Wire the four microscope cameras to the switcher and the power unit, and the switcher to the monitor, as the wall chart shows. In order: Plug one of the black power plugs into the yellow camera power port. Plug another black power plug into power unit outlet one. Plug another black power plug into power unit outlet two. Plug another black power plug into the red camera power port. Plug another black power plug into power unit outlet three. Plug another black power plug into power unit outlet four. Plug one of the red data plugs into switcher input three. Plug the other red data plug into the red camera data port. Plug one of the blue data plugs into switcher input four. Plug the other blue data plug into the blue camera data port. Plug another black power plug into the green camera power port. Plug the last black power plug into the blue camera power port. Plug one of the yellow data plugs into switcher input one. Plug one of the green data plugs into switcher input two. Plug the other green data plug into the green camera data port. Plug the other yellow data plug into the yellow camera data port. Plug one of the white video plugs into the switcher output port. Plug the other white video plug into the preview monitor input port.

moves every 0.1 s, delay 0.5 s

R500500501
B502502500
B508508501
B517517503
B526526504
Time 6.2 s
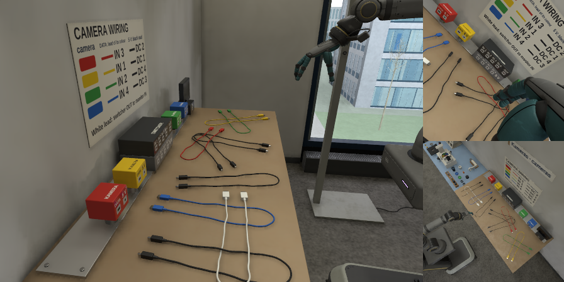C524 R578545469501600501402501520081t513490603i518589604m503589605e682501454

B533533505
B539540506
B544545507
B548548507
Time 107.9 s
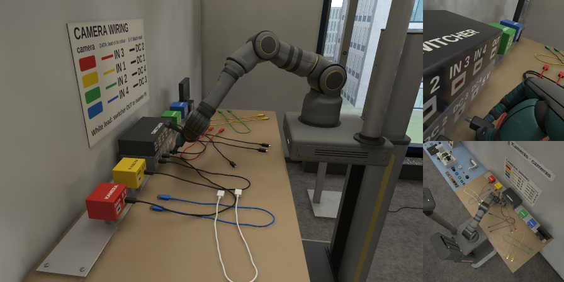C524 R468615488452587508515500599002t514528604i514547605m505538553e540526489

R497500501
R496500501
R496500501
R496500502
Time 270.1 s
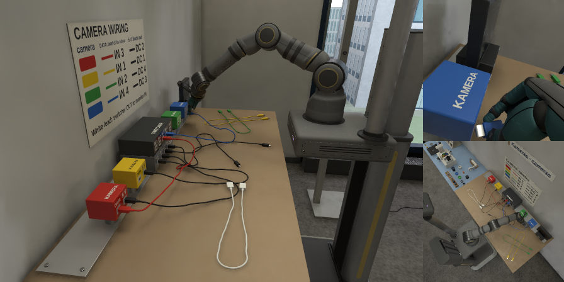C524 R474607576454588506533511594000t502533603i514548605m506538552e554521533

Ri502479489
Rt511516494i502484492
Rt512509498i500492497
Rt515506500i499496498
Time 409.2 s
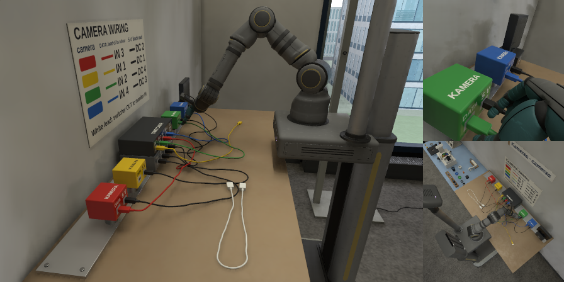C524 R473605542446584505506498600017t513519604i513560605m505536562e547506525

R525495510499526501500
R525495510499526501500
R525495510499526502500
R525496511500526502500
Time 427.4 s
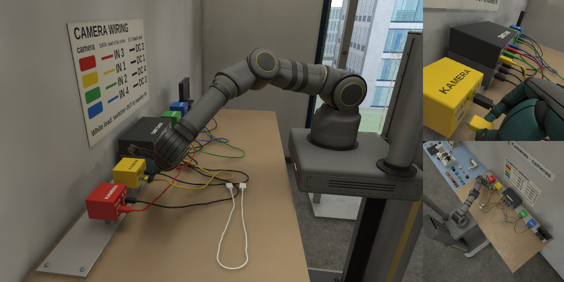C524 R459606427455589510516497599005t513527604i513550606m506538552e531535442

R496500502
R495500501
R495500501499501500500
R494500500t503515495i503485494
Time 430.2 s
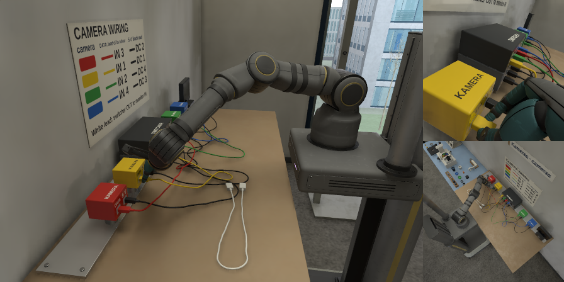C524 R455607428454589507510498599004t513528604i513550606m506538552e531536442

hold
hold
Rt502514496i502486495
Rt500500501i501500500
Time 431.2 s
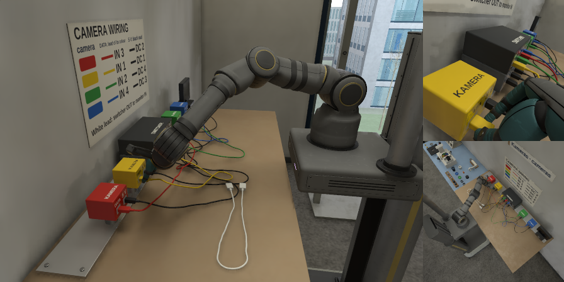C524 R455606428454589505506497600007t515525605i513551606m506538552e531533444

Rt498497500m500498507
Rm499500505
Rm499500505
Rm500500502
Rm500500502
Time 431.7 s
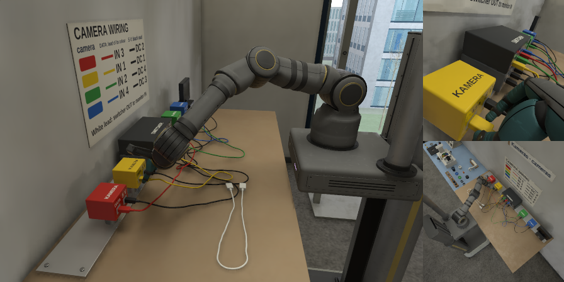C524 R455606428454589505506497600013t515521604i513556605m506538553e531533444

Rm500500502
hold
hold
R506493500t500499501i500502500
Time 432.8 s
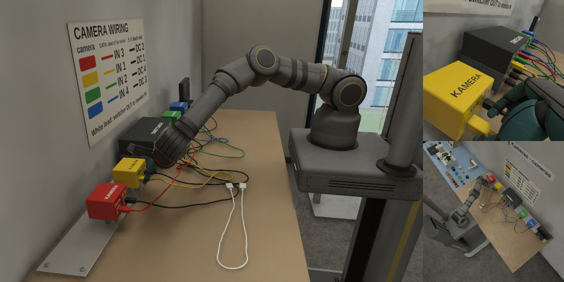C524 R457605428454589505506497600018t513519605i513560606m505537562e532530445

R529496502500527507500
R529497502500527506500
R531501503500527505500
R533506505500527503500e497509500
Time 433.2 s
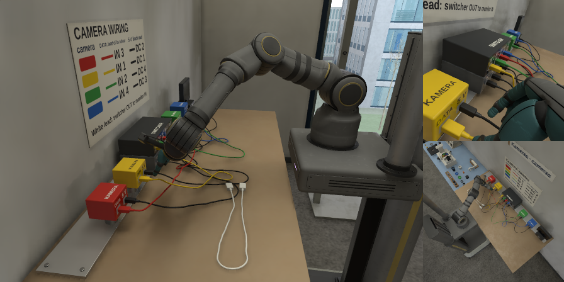C524 R467599427452587511519498598018t513518605i513561606m505537562e534525445

R535510506500527501500
R536512508500528500500
R536513508500528499500
R537514509500528499500
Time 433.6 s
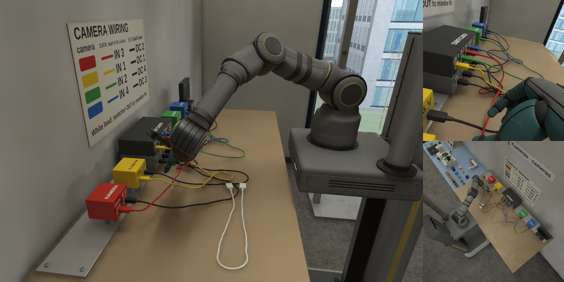C524 R476598428451584524546501589018t513518605i513561606m505537562e534525443

R537514509500528499500
R537514509500527499500
R539518510500527499500
R542523511500527499500
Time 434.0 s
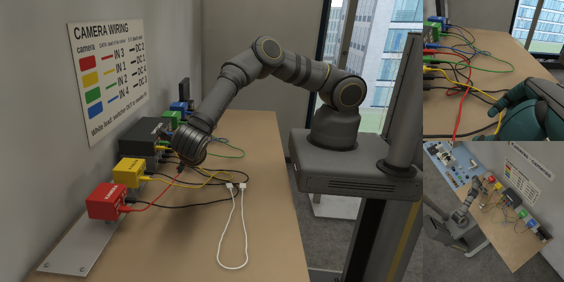C524 R487600430458583537569503572018t513518605i513561606m505537562e533528444

R542526511500525499500
R539525511500522500500
R532521509500518500500
R524516507500513500500
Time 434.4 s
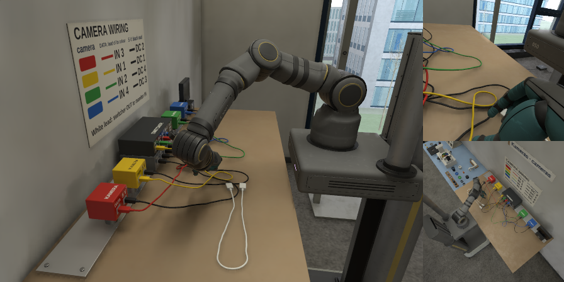C524 R497604432469583547585502552018t513518605i513561606m505537562e533529446

hold
hold
hold
R501500501
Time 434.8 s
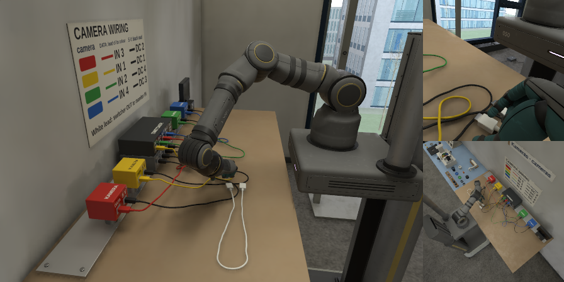C524 R512613435484583554597502526018t513518605i513561606m505537562e531531451

hold
hold
R500504502500501500500
R499509503500502500500
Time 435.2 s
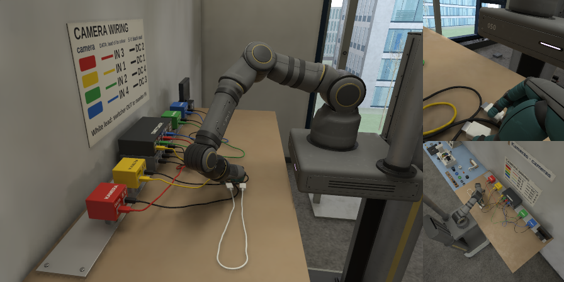C524 R517616436489583555598502517018t513518605i513561606m505537562e531532453

R499513504
R499513503
R499511502
R500509502
R500506501
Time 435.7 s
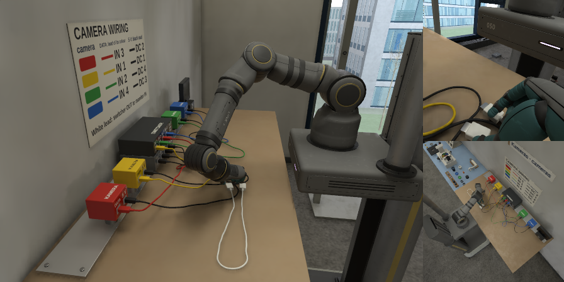C524 R517617437489583555599502516018t513518605i513561606m505537562e531532453

hold
Ri499500500
hold
hold
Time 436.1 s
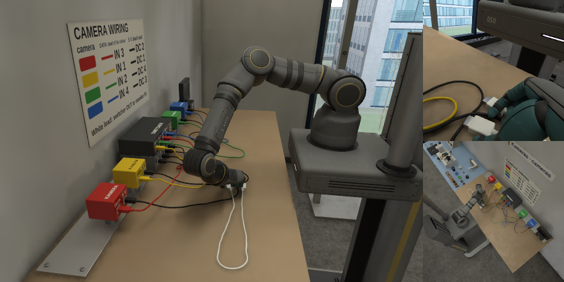C524 R517620437490583555599501515018t513518605i513561606m505537562e530535453

Rt500507500i499495500
hold
Rt500507500i499495500
Rt500506499i499499499
Rt500506499
Rt500505500
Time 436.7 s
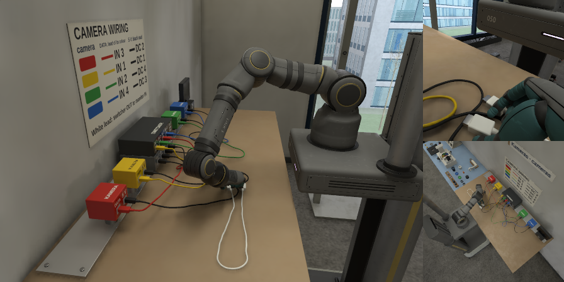C524 R517621437491583556599501515016t513520605i513560606m505537562e530535452

Rt500501500i499500500
Rt501507498i501491499m500500499
Rt502515494i502482496m500500497
Rt503521491i503476492
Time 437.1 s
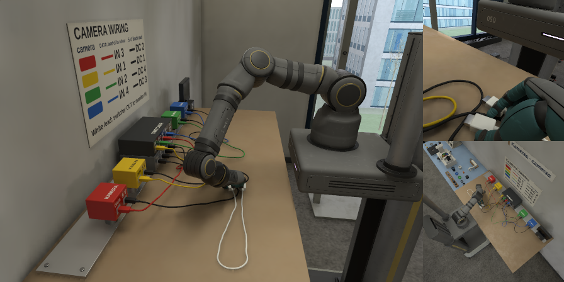C524 R517621437491583556599501515009t513527604i513559605m505537562e530535452

Rm500500497
Rm500500497
hold
Rm500500497
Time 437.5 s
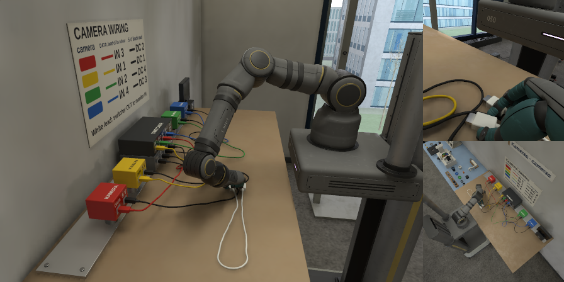C524 R517621437491583556599501515005t513531604i514559605m505537561e530535452

hold
hold
R498499502m500500498
R498495503
R498489504
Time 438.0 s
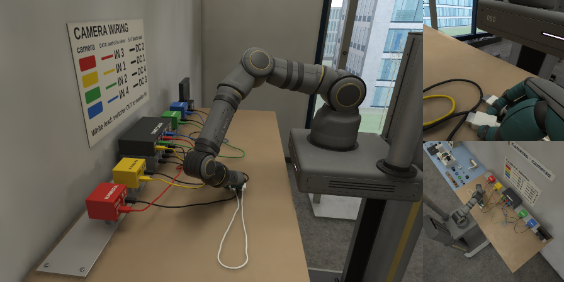C524 R517621437491583556599501515004t513532604i515558605m505537556e530535452

R499483505t502516493i501480493m500501498
R500481508500499500500t501509497i500487497
R499482512500498500500t500507498i499490498
R498484517500497500500
R497486519500497500500t501508497
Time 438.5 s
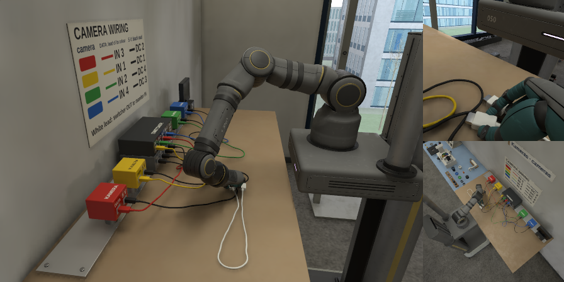C524 R516620438490583555599501515004t513531604i515558605m505537554e530535453

R498488520500497500500t501509497
R498489517500497500500
R498491514
R499493510
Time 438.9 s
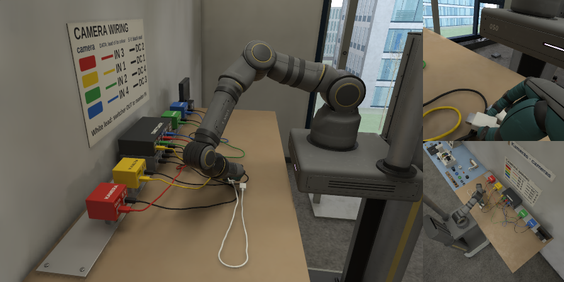C524 R516615440489583555599502516006t513530604i513558605m505538552e531531454

R499496507
hold
hold
hold
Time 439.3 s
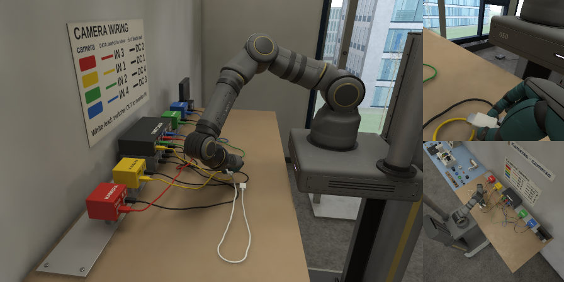C524 R515611445487583555598502520006t513529604i513557605m505538552e533527458

hold
R499498506500498500500
R498495512500496499500
R497491521500493499500e505491512
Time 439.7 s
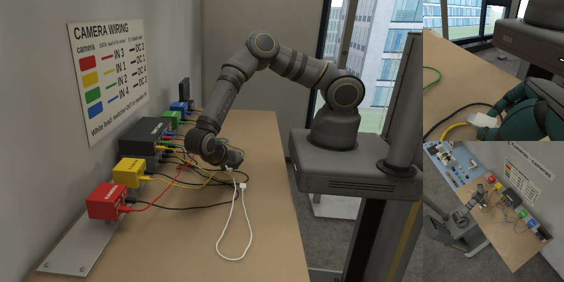C524 R515610447487583555598502520006t513529604i513557605m505538552e534525459

R496489529500491499500
R495487536500489500500
R494487539501488500500
R493488540501487500500
R491489541501485500500t500509497
R489491541500483500500
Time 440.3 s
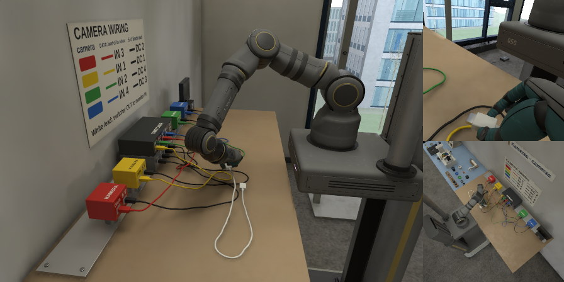C524 R514609451485583554597501525006t513529604i513557605m505538552e535523462

R488492542500481500500
R488492541500481500500
R487492541500480500500
R487492541500480500500t500510496i502489497
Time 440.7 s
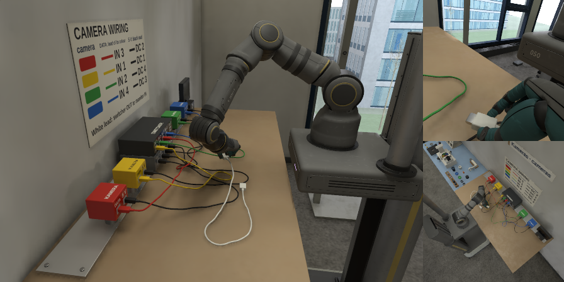C524 R512605461479583552594501535006t513529604i513557605m505538552e538518466

R487492540500480500500t500509497i502490497
R486493538501479500500t500510497i502489497
R485494535500478500500t501509497i501491498e519487513
R483495533500476500500
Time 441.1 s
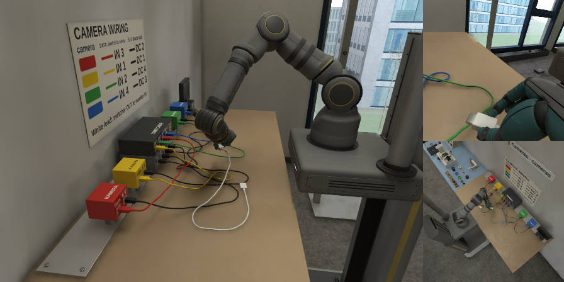C524 R508603475469583547584501554006t512530604i513557605m505538552e544511471

R483495532500476500500
R483496531500475500500t501510497i501490497
R482496530500475500500t502512496i502488496
R480497528500475500500t502514494i502485495
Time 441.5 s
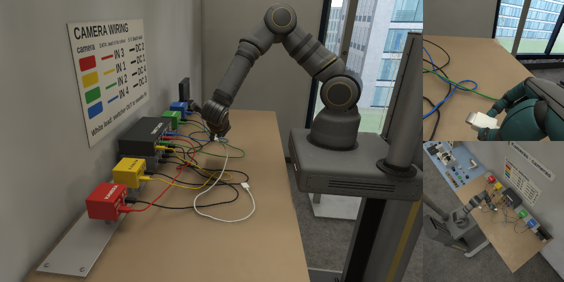C524 R503600487460583539571501571004t511530604i514556605m505538552e550506475

R478498526500475500500t503516493i502484494
R476500523500477500500t503518492i502482493
R476501518500480500500t503519492i502481493
R479501514500484500500
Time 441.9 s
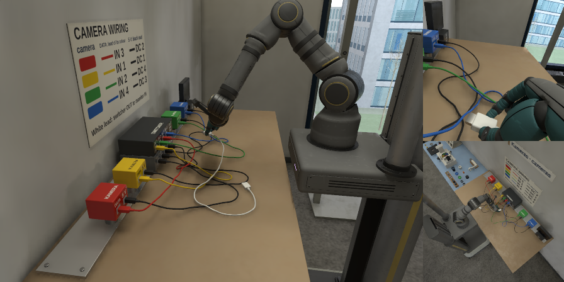C524 R498599496451583528551501586003t511531603i513555605m505538552e556503478

R484501509500488501500
R490501506t503516494i503484495
Rt502510497i502491498
Rt502507498i502493499
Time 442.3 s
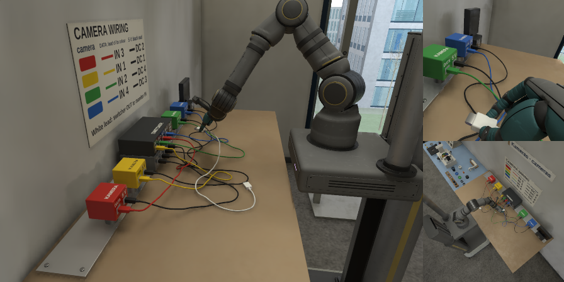C524 R490599504446583514527501596002t511532603i514555605m505538552e559502481

Ri501493498
hold
hold
hold
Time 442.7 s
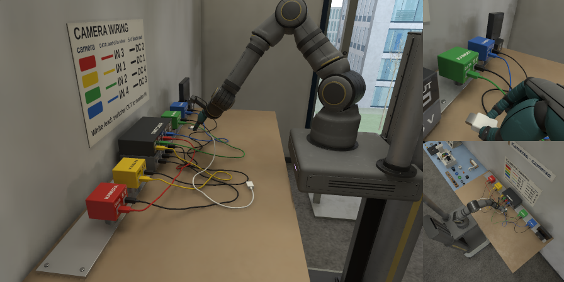C524 R485599506444583508515501599003t511532603i513555605m505538552e559503482

hold
hold
hold
hold
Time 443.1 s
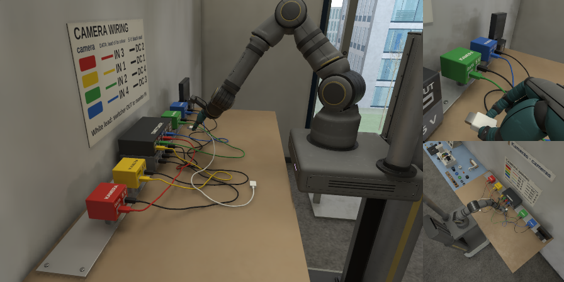C524 R485599507444583507515501599003t512531604i513556605m505538552e559503482

hold
hold
hold
hold
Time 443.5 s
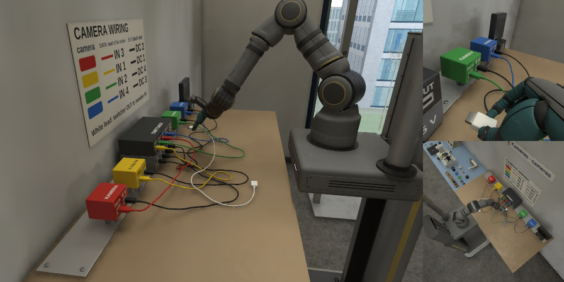C524 R485599507444583507515501599004t512531604i513556605m505538552e559503482

hold
hold
hold
hold
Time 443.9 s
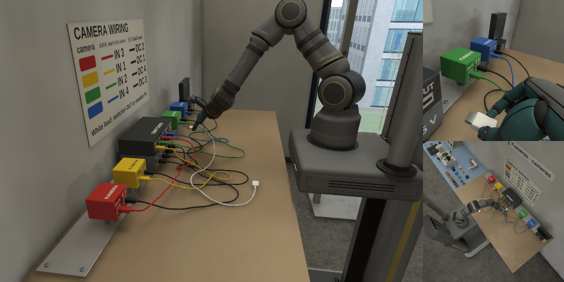C524 R485599507444583507515501599004t512531604i513556605m505538552e559503482

hold
hold
hold
hold
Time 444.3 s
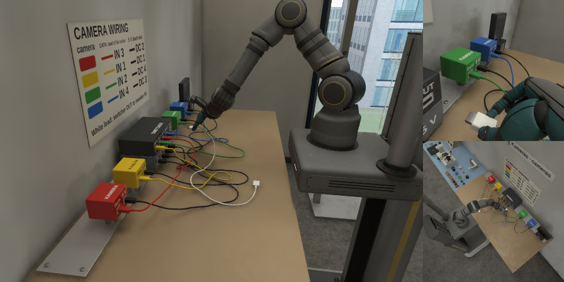C524 R485599507444583507515501599004t512531604i513556605m505538552e559503482

R495500501500500498500
R491500501499500497500
R484501503499501495500
R478502504498501493500
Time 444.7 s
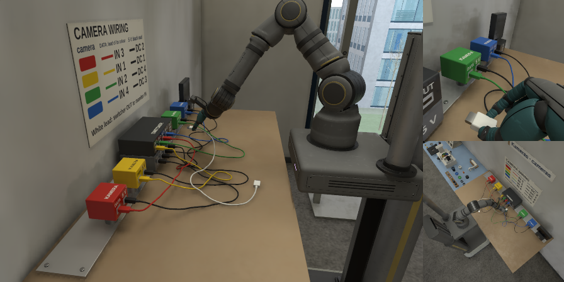C524 R485599507444583507515501599004t512531604i513556605m505538552e559503482

R474502505498502492500
R472502505498502492500
R474502505498501493500
R477502504t501510496i501490497
R482501503t502512495i502488496
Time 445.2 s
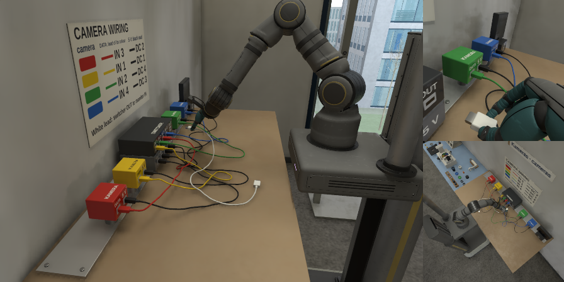C524 R482600507447584507515501599004t512531604i513556605m505538552e557505483

R486501502t502515494i502486496
Rt501508497i501493498
Rt501507498
hold
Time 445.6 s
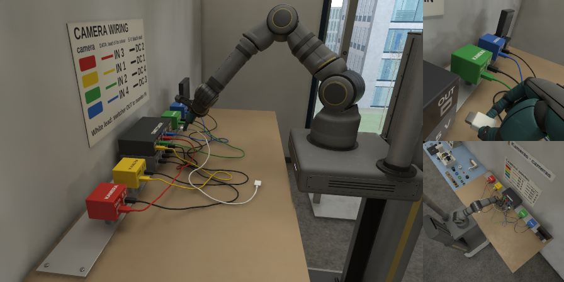C524 R474601509454589506517502598003t512531604i513556605m505538552e552510484

hold
hold
hold
hold
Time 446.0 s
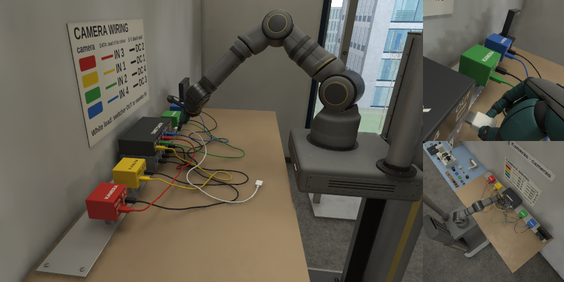C524 R470601509455589506517502599003t512531603i514556605m505538552e550512484

R499499501500502499500
R498499501499503498500
R498499501499503498500
R498499501
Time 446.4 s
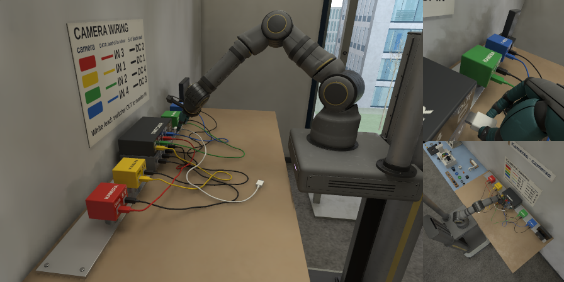C524 R470601509455589506517502599004t512531604i514556605m505538552e550512484

R498499500500501499500
R497499501
R496499501
R496500501
R496500501
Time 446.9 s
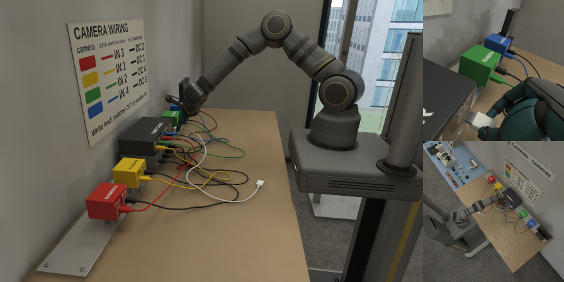C524 R470601509457590506519502598004t512531604i514556605m505538552e550513484

R496500501
R496500501t502509497
hold
hold
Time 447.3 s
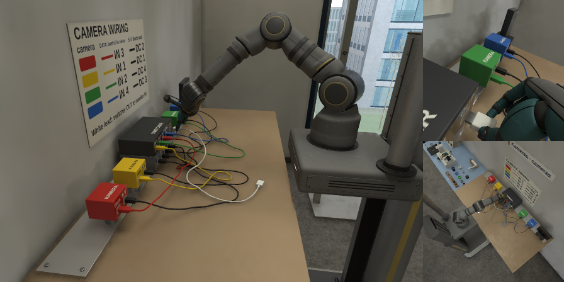C524 R469601510457590507520502598004t512531604i514556605m505538552e549513484

Rt503511497i501490498
Rt503513496i501488497
Rt504514495i502485496
Rt504516493i502483494
